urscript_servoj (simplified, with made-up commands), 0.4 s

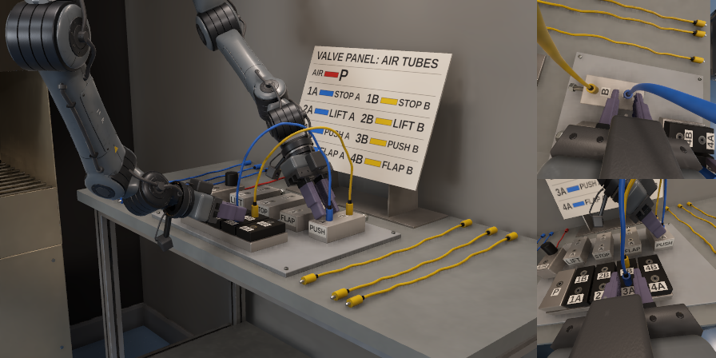R joints -7 31 -78 72 36 20 28, 227 -72 71, 67 65 -36, 69 -72 0, 26. L joints 17 16 -69 70 -6 -27 33, 410 -32 64, 41 -43 -80, -72 -69 0, 27. Torso joints 744. Base. Camera 391 -1340 472, -7 96 -25, 100 7 -1
right: servoj([-0.1188, 0.5430, -1.3654, 1.2532, 0.6315, 0.3552, 0.4940])
right: rq_move(185)
left: servoj([0.3037, 0.2823, -1.2060, 1.2180, -0.1061, -0.4717, 0.5773])
left: rq_move(181)
set_torso([0.744])
set_base([0.000, 0.000, 0.0000])

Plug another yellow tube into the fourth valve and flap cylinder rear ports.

right: servoj([-0.1319, 0.5597, -1.3665, 1.2695, 0.6405, 0.3603, 0.4917])
right: rq_move(178)
left: servoj([0.2920, 0.3135, -1.2010, 1.2787, -0.1096, -0.4993, 0.5812])
left: rq_move(179)
set_base([0.000, 0.000, -0.0001])
